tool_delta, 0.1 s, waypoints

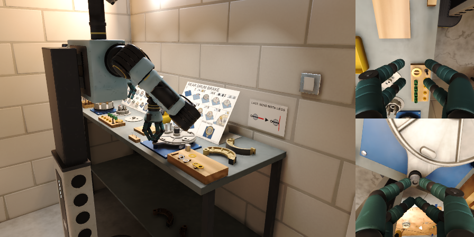R -117 456 1195, -4 99 -10, 89 0 -45, 10, tips 18 -12 131, 19 14 131, -19 7 129, -19 -7 129. L -300 327 1526, -1 100 0, -81 0 -59, 32, tips 19 24 131, 19 -24 131, -19 -24 131, -19 23 131. Base. Camera 527, 0 29 96, 100 0 0

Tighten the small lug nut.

R501506499497500470504t500497500i500503500m500503500r500497500 L500500500500500500500t500501500i500499500m500499500r500501500 B500500500
